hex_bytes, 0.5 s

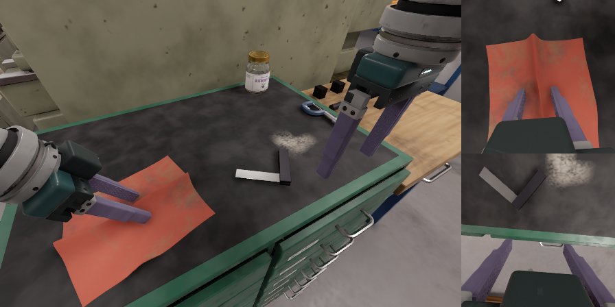R 167 198 199, 0 100 0, 88 0 47, 80. L -150 275 169, 34 90 28, 64 0 -77, 38. Head -28 44. Camera 1191, 0 69 72, 100 0 0

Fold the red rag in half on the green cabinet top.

8008008008008008000008037FA80281A803810B1A800800
